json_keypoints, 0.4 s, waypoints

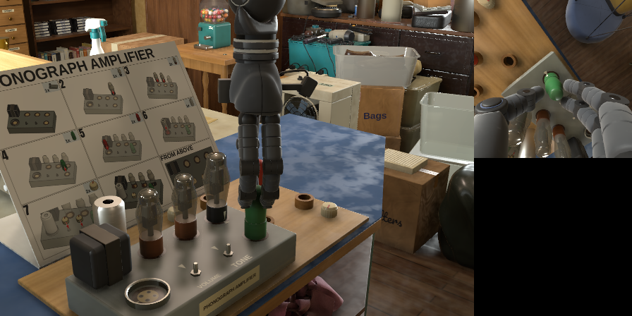R 648 -44 130, -6 9 -99, -69 72 11, 27, tips 0 -25 176, 15 26 178, -15 24 178. Camera 244 540 458, 55 -75 -37, -80 -60 0
{"arm": {"points": [655.5, -55.2, 249.8, 664.5, -61.3, 127.9, 631.8, -27.3, 133.0], "thumb": [0.0, -25.1, 176.1], "index": [15.2, 26.0, 178.4], "middle": [-15.2, 23.6, 178.1]}}

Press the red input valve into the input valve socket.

{"arm": {"points": [655.6, -54.8, 257.5, 665.0, -61.1, 135.5, 631.1, -26.5, 140.9], "thumb": [0.0, -26.9, 176.4], "index": [15.2, 24.9, 178.4], "middle": [-15.2, 26.2, 178.3]}}
